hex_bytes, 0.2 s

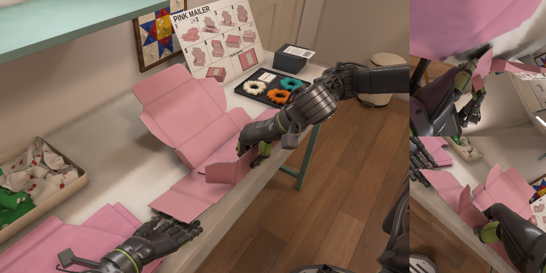R 119 517 517, 2 100 -1, -89 2 46, 0, tips 17 46 122, 20 59 126, 4 57 125, -13 54 121, -28 55 110. L -71 475 383, 37 -45 81, -38 -87 -31, 28, tips 55 -104 75, 27 -141 100, 5 -153 102, -18 -145 97, -40 -123 85. Base. Camera 596, 0 64 77, 100 0 0

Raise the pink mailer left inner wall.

813789909692801802FFF8008008008008008008008008008008008008008008007E77F680F7FF74984DB3180080080080380A80E800800800800800800800800800800800800
